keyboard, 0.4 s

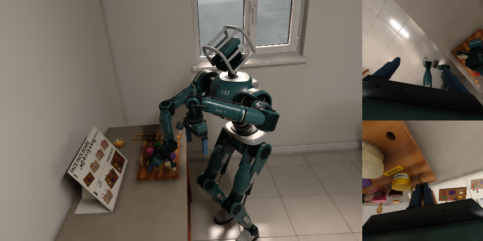R -255 947 1234, -61 77 17, -27 0 -96, 8. L 8 666 1000, 0 100 0, -51 0 86, 110. Base. Camera 1017, -4 47 88, 100 9 0

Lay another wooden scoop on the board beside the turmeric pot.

R> f9 x8
